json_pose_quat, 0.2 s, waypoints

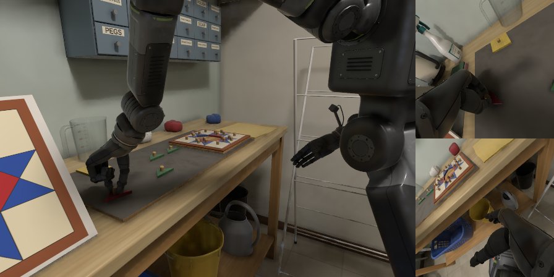R 254 -8 -9, -21 87 -45, 91 0 -42, 96, tips 15 -12 123, 21 106 124, 4 106 125, -13 107 122, -28 104 102. L 209 653 34, 0 0 -100, -65 -76 0, 2, tips 15 -34 124, 16 -57 125, 7 -44 70, -10 -40 62, -21 -40 56. Base. Camera -390 665 305, 88 -39 -26, -41 -91 -1
{"right": {"position": [0.254, -0.008, -0.009], "rotation": [0.479, -0.675, -0.518, -0.216], "gripper": 0.096, "thumb": [0.015, -0.012, 0.123], "index": [0.021, 0.106, 0.124], "middle": [0.004, 0.106, 0.125], "ring": [-0.013, 0.107, 0.122], "little": [-0.028, 0.104, 0.102]}, "left": {"position": [0.209, 0.653, 0.034], "rotation": [0.000, 0.938, -0.346, 0.000], "gripper": 0.002, "thumb": [0.015, -0.034, 0.124], "index": [0.016, -0.057, 0.125], "middle": [0.007, -0.044, 0.070], "ring": [-0.010, -0.040, 0.062], "little": [-0.021, -0.040, 0.056]}, "base": [0.000, 0.000, 0.000]}

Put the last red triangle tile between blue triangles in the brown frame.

{"right": {"rotation": [0.480, -0.675, -0.518, -0.216]}, "left": {"position": [0.210, 0.653, 0.038], "gripper": 0.000, "thumb": [0.016, -0.038, 0.123], "index": [0.017, -0.052, 0.124], "middle": [0.007, -0.044, 0.069], "ring": [-0.010, -0.041, 0.061]}}
